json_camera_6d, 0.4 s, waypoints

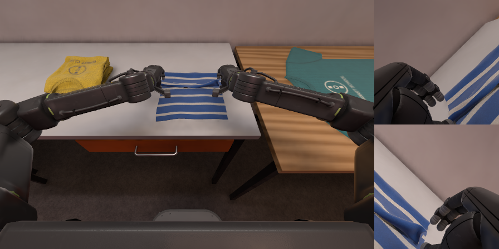R 132 -167 576, -5 15 99, -10 -98 15, 26, tips 13 22 104, 17 61 105, 4 60 105, -10 60 102, -23 62 92. L -103 -166 577, 6 15 99, -12 98 -14, 26, tips 13 -20 104, 18 -58 105, 3 -60 105, -11 -60 102, -23 -62 92. Base. Head 0 54. Camera 1271, 0 -58 -82
{"right": {"position": [0.132, -0.167, 0.576], "rotation": [-0.994, 0.089, -0.061, -0.097, -0.985, 0.146], "gripper": 0.026, "thumb": [0.013, 0.022, 0.104], "index": [0.017, 0.061, 0.105], "middle": [0.004, 0.060, 0.105], "ring": [-0.010, 0.060, 0.102], "little": [-0.023, 0.062, 0.092]}, "left": {"position": [-0.103, -0.166, 0.577], "rotation": [0.991, 0.112, -0.074, -0.122, 0.982, -0.143], "gripper": 0.026, "thumb": [0.013, -0.020, 0.104], "index": [0.018, -0.058, 0.105], "middle": [0.003, -0.060, 0.105], "ring": [-0.011, -0.060, 0.102], "little": [-0.023, -0.062, 0.092]}, "base": [0.000, 0.000, 0.000], "head": [0.002, 0.950]}

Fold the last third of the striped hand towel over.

{"right": {"position": [0.137, -0.275, 0.678], "rotation": [-0.994, 0.089, -0.068, -0.112, -0.810, 0.576], "gripper": 0.027, "thumb": [0.012, 0.019, 0.104], "index": [0.017, 0.059, 0.105], "middle": [0.004, 0.059, 0.105], "ring": [-0.010, 0.061, 0.102], "little": [-0.023, 0.062, 0.092]}, "left": {"position": [-0.095, -0.275, 0.678], "rotation": [0.991, 0.105, -0.079, -0.131, 0.807, -0.576], "gripper": 0.028, "thumb": [0.013, -0.019, 0.104], "index": [0.018, -0.060, 0.105], "middle": [0.003, -0.059, 0.105], "ring": [-0.011, -0.061, 0.102], "little": [-0.023, -0.062, 0.092]}, "base": [0.000, 0.000, 0.000], "head": [0.002, 0.949]}
